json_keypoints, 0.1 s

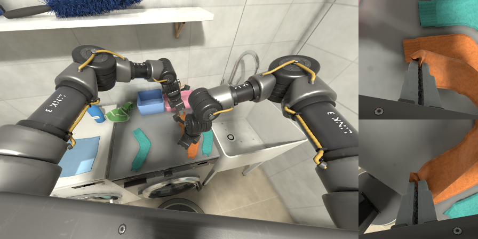R 422 10 425, 17 21 -96, 91 -41 7, 3. L 620 39 425, 6 -26 -96, -88 -46 7, 3. Base. Head 5 50. Camera 127 7 947, 64 6 -77, 9 -100 0
{"right": {"points": [402.2, -15.2, 540.7, 411.5, 14.8, 424.3, 432.6, 5.2, 425.8]}, "left": {"points": [612.6, 70.3, 540.3, 610.0, 34.0, 425.3, 630.4, 44.7, 423.8]}, "base": [0.0, 0.0, 0.000], "head": [0.089, 0.871]}

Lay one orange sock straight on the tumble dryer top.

{"right": {"points": [406.7, -44.7, 534.9, 415.4, -14.6, 418.6, 434.6, -21.9, 420.0]}, "left": {"points": [612.0, 55.3, 534.3, 613.0, 19.6, 419.3, 630.3, 30.1, 417.9]}}
